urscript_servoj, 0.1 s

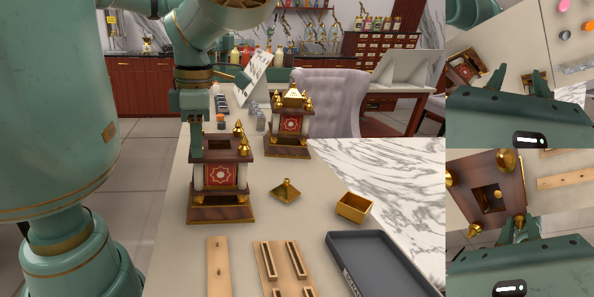R joints 87 12 -104 114 -130 94 74, 307 -2 172, 1 -1 -100, 3 -100 1, 25. L joints 73 73 -72 123 122 -113 51, 364 332 250, 0 0 -100, 57 82 0, 54. Torso joints 450. Base. Camera 325 -437 386, 7 89 -44, 100 -7 2
servoj([1.5237, 0.2126, -1.8175, 1.9978, -2.2702, 1.6488, 1.2889]) # right
rq_move(197) # right
servoj([1.2745, 1.2669, -1.2519, 2.1422, 2.1278, -1.9718, 0.8933]) # left
rq_move(131) # left
set_torso([0.450])
set_base([0.000, 0.000, 0.0000])

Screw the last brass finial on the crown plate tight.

servoj([1.4814, 0.2179, -1.7755, 1.9909, -2.3169, 1.7153, 1.5612]) # right
rq_move(204) # right
set_base([0.000, 0.000, -0.0001])
